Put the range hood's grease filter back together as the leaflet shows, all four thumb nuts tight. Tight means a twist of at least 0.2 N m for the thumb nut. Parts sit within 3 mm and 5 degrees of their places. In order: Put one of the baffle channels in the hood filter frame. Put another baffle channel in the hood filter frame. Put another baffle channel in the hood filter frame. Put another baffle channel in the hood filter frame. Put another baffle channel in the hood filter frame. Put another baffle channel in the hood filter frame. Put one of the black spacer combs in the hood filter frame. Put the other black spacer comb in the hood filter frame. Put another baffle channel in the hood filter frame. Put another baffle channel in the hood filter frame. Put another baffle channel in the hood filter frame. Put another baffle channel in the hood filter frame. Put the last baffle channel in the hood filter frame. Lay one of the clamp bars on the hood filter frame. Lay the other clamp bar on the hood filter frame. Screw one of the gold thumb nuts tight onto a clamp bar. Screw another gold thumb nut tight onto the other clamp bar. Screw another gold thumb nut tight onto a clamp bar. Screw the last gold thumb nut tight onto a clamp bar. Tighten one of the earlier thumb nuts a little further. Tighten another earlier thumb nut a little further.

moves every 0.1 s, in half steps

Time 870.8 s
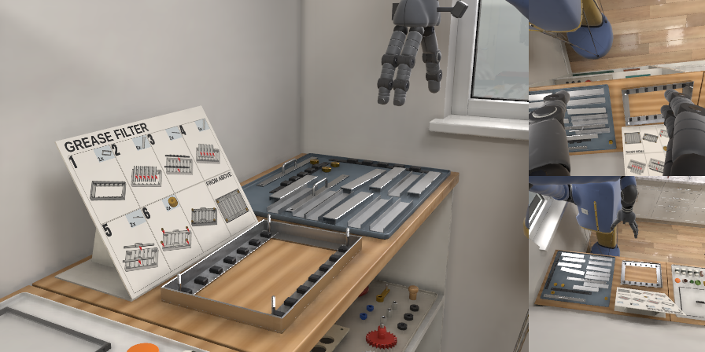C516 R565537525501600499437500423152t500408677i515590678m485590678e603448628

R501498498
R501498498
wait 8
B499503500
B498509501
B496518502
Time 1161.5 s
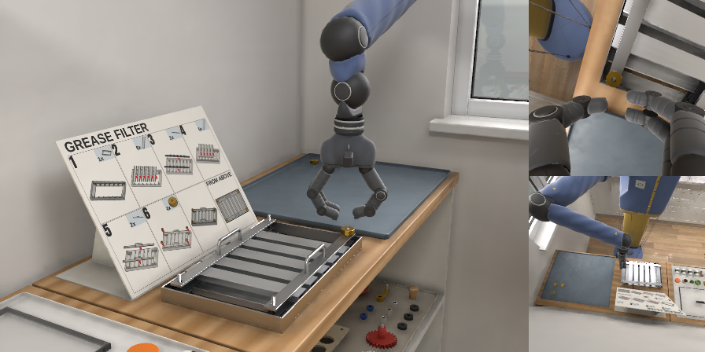C516 R537605542500600500402500518026t500475659i515523661m485524661e591478622

R504496594500454500500e575482538
R502496591502450499500e566476532
R499498583502450499500e556482525
R502500577500448500500e561494526
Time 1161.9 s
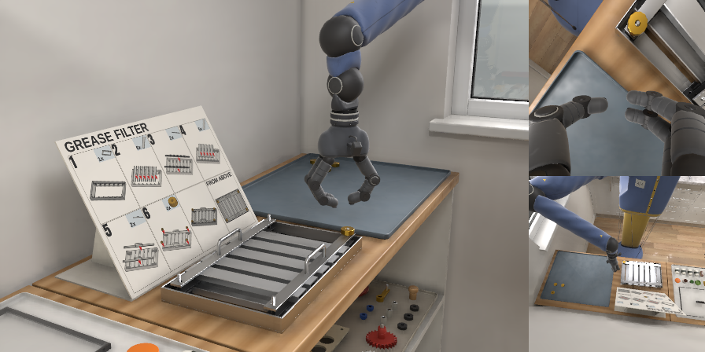C516 R538606562500600500402500480026t500475659i515524660m485524661e605473629

R503498575500448500500e559508522
R504496573502448499500
R502498569503448501500
R501498568501448502500
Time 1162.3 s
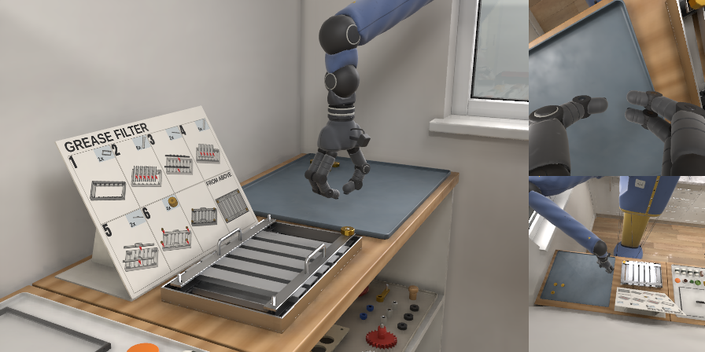C516 R538606579500600500418500443026t500475659i515524660m485524661e617473634

R502500567500448500500e537488511
R503500564502450499500e527486508
R502498562503448501500e530488508
R503498564501448502500e529490507
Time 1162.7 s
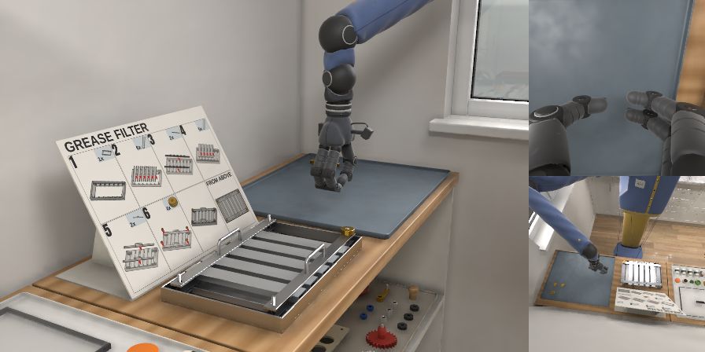C516 R538606592500600500442500419026t500475659i515524660m485524661e624470636

R503498564500448500500
R502496562500450500500
R503498564503450501500
R502496562503450501500e517488503
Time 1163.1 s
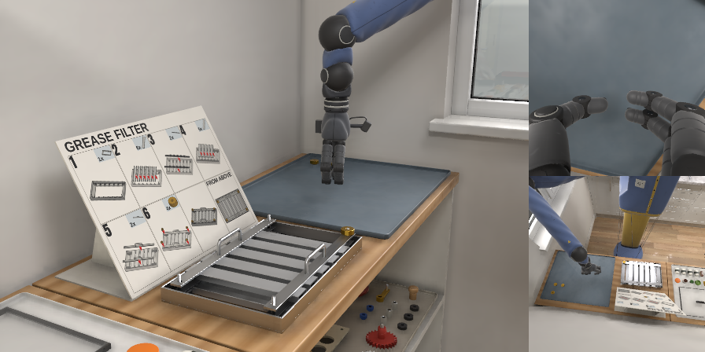C516 R539606609500600500483500402026t500475659i515524660m485524661e629467637

R502498562502448499500e511488502
R503498564500448500500e507488500
R502498567501450502500e514498503
R502498567501450502500e518508505
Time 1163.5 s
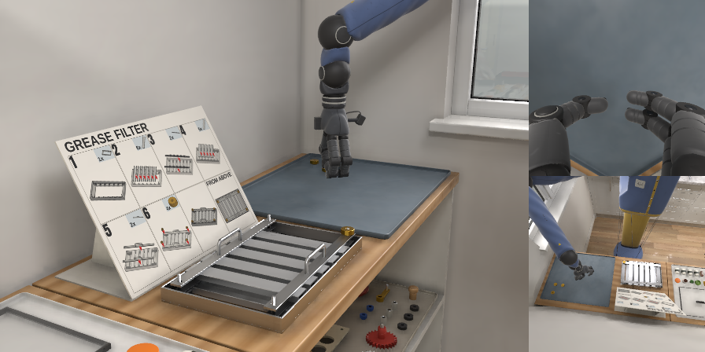C516 R539606624500600499522499402026t500475659i515524660m485524661e632465637

R503498568502448499500e509514503
R502498569502448499500e513524505
R501498575501448502500
R503498578501450502500
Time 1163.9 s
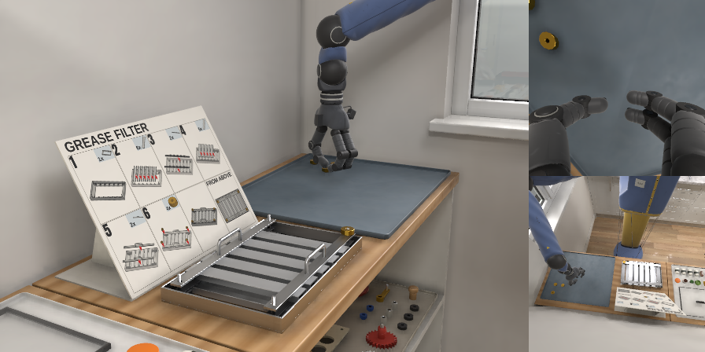C516 R540607641500600499558499419026t500475659i515524660m485524661e635467638

R504498583503448501500e494510499
R501498587503450501500e498520501
R502498591503454501500
R503498593503460501500
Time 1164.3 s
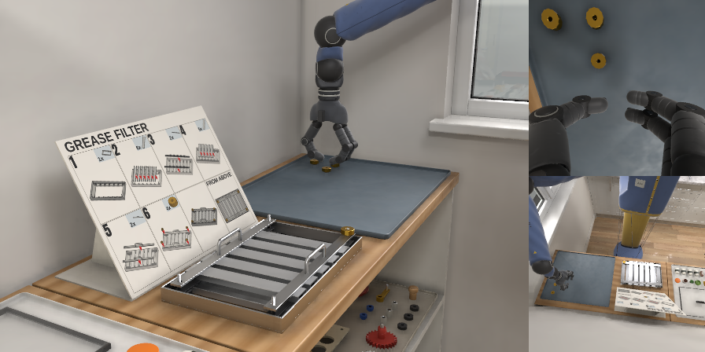C516 R540607661500600499584500445026t500475659i515524660m485524661e635469638

R502498581502478499500e484524499
R502496567e484534499
R503496547501500502500
R502496530
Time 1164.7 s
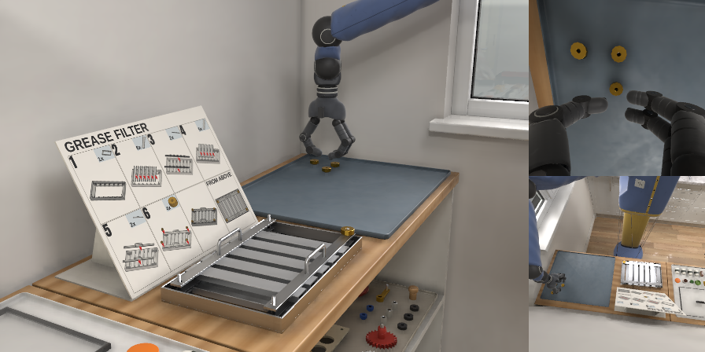C516 R541607675500600499587500451026t500475659i515524660m485524661e633472638

R502496513503500501500
hold
hold
R501496497
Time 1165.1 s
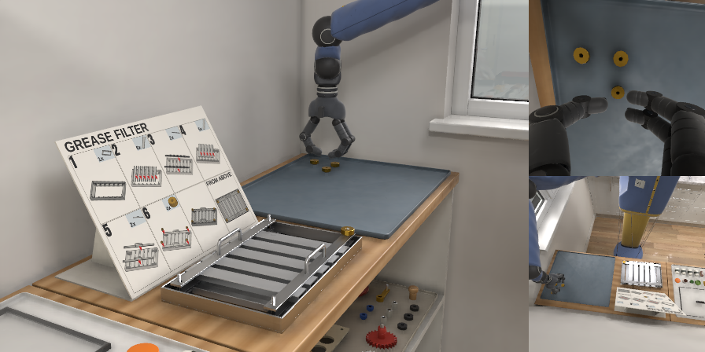C516 R541607676500600500587500451026t500475659i515524660m485524661e633472638

R502498499t500497500i500503500m500503500
R503512501
R503526501
R502532499
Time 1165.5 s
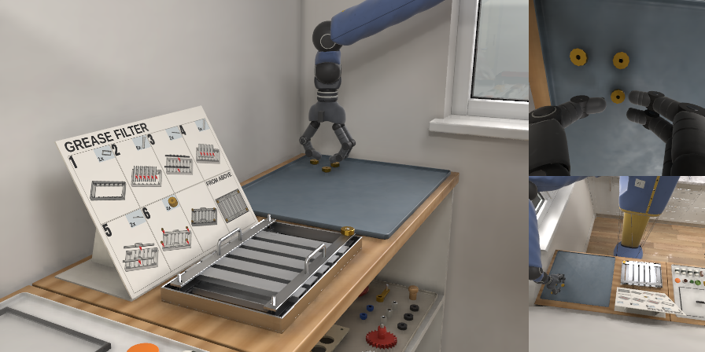C516 R541612677500600500587500451031t500472659i515526660m485526661e632474638

R501530497
R501522497
R501514497
R501506497
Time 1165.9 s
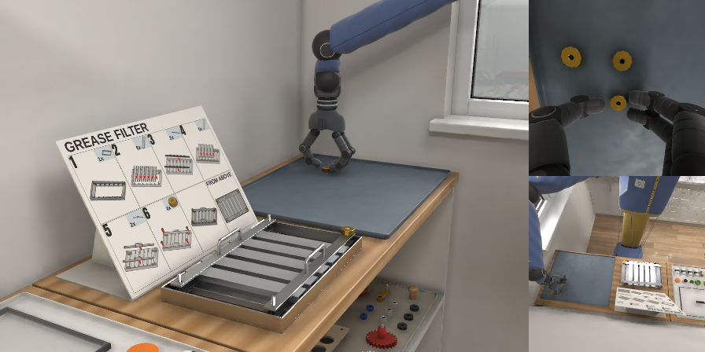C516 R541617677500600500587500451032t500472659i515526660m485527661e630478637

hold
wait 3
Rt500507500i500495500m500494500
hold
Ri500495500
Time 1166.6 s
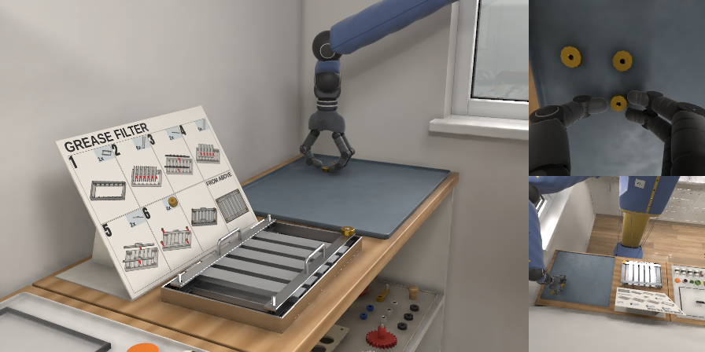C516 R541617677500600500587500451024t500477659i515523660m485523661e630478637

Rt500503500i500495500m500494500
Ri500495500m500494500
Rt500502499i500495500m500494499
Rt500498499i500495500m500499499
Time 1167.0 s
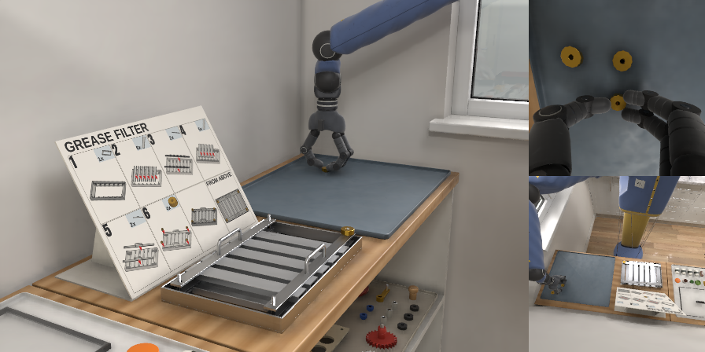C516 R541617677500600500587500451016t500479659i515518660m485518661e630478637

Rt500499500i500499500m500498499
Rt500502499i500499499m500497499
Rt500505498i500498498m500496498
R500484493t500504499i500499499m500497499
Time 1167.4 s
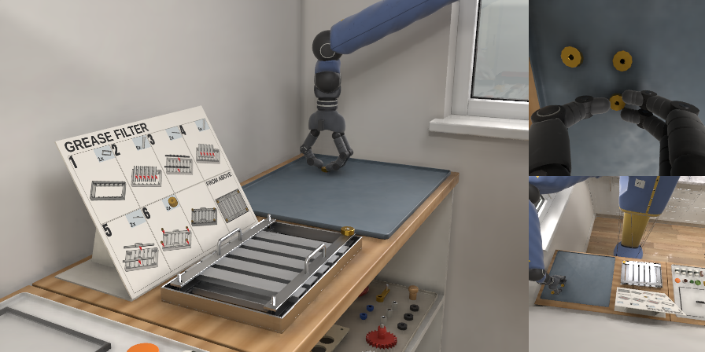C516 R541617677500600500587500451015t500479659i515517660m485517661e630478637

R497462485t500504498i500498499m500496498
R490450461500488500500
R482456428499470498500t500505498i500496499m500494498
R472468410500456500500e478470493
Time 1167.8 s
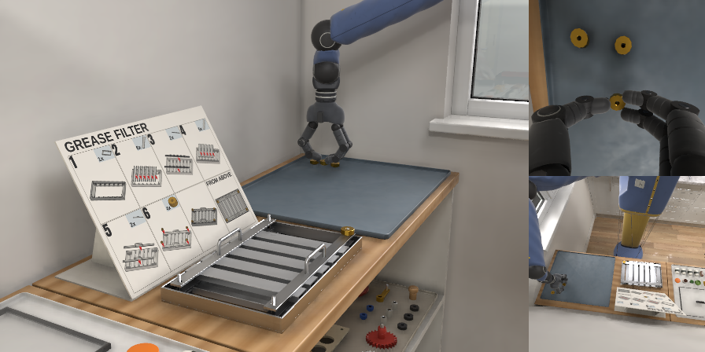C516 R538609668500600500592500461015t500479659i515517660m485517661e632473638

R471484408500448500500i500496498m500494497e470478492
R473490412499446498500t500506497i500496498
R475492418499448498500t500507496i500495497m500493496
R477496421500448500500
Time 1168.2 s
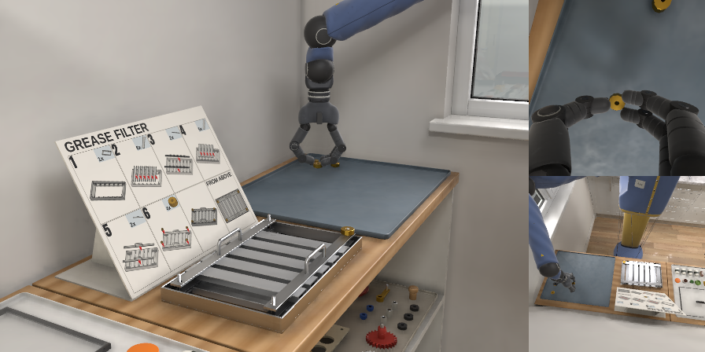C516 R532607649500600500600500500015t500479659i515516660m485517661e627467636

R478494425500448500500
R479492427499448498500e478512496
R479492427497448499500
R478496430498448501500
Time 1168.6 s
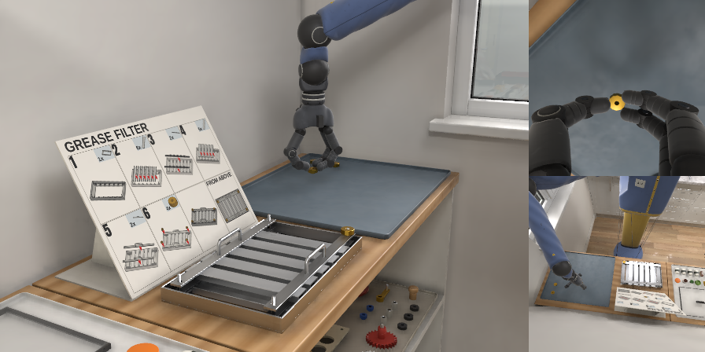C516 R528606636500600500594500534015t500479659i515516660m485517661e623467635

R479496432500448500500
R479494432500448500500
R479494432500448500500
R479494432500448500500
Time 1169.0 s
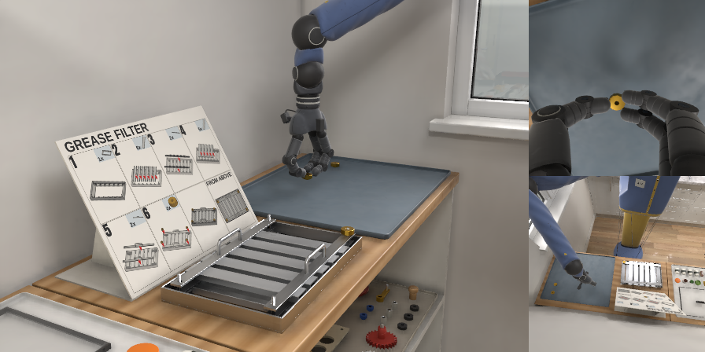C516 R522606619500600501569500572015t500479659i515516660m485517661e615464633

R481494433497448499500
R479494432497446499500e455488480
R478494433500448500500e454484479
R477494428500448500500e454488479
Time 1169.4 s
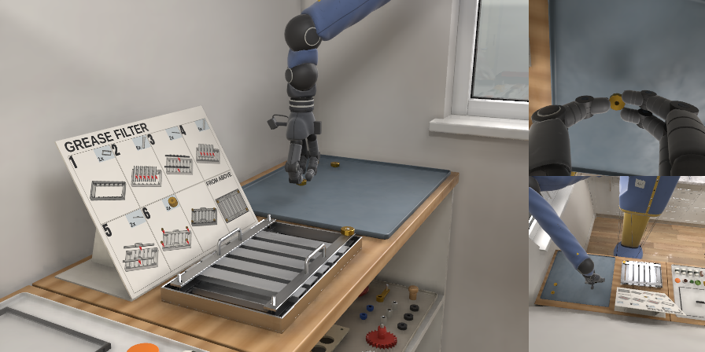C516 R517606604500600500534500594015t500479659i515516660m485517661e606460628

R479494427500448500500e456490479
R479494424500448500500e451492475
R477496424500448500500e449488472
R474494421498448501500
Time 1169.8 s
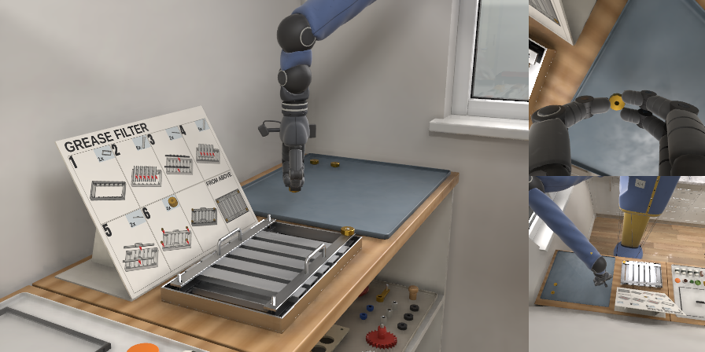C516 R512605589500600500495500600015t500479659i515516660m485517661e595457623

R474494413500448500500
R473494409500448500500i500496498
R470494404500450500500
R471494408500464500500
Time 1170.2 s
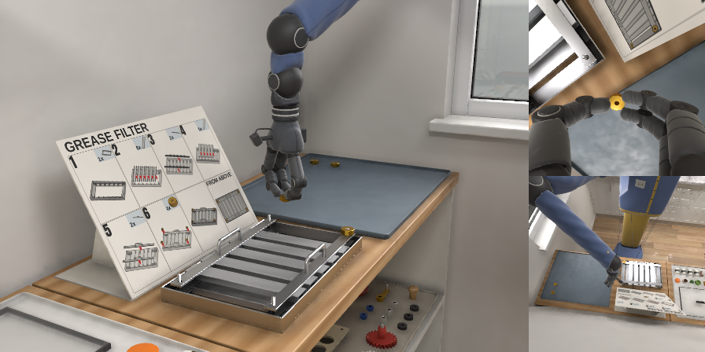C516 R506604569500600500456500590015t500479659i515516660m485517661e582454614

R476494419500484500500
R484496438
R488496457
R492496474497500499500
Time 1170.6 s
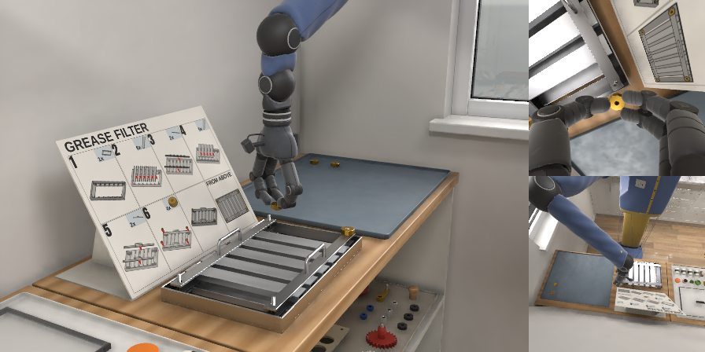C516 R501604555500600501450499587015t500479659i515516660m485517661e573455608

R497498485
R501498494
R501496497501500502500
hold
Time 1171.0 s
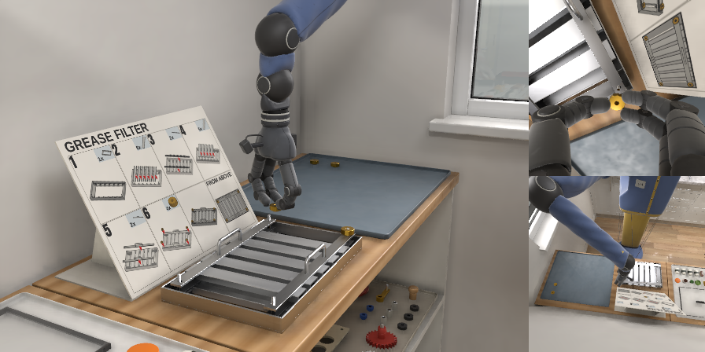C516 R501604554500600499450501586015t500479659i515516660m485517661e573455607

hold
R499498496
R497498495e489502491
R494498495
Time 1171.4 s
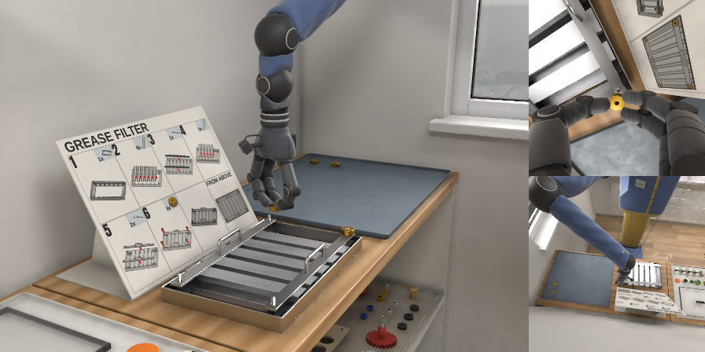C516 R500604554500600500450500586015t500479659i515516660m485517661e572454607

R491498494
R493500493
R493498493
R493498493
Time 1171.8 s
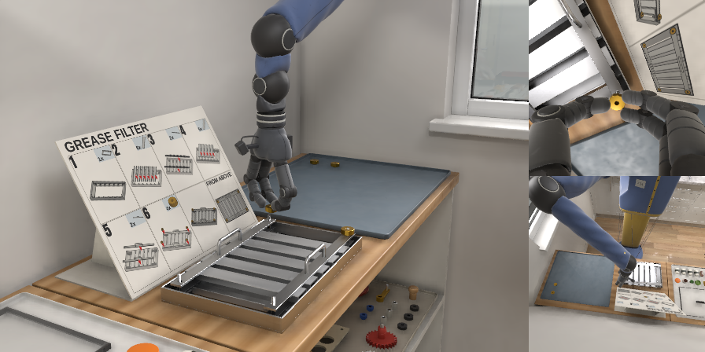C516 R498604553500600500450500586015t500479659i515516660m485517661e570455605

R491500494
R494502495
R498504497
R501506497
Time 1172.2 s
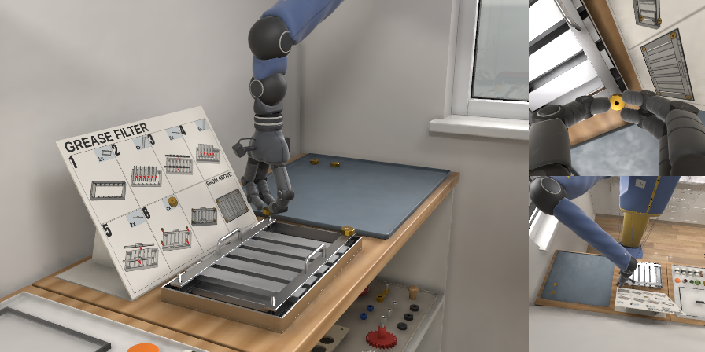C516 R497606552500600500450500586015t500479659i515516660m485517661e569456605

R501508497
R501508497
R501508497
R501508497
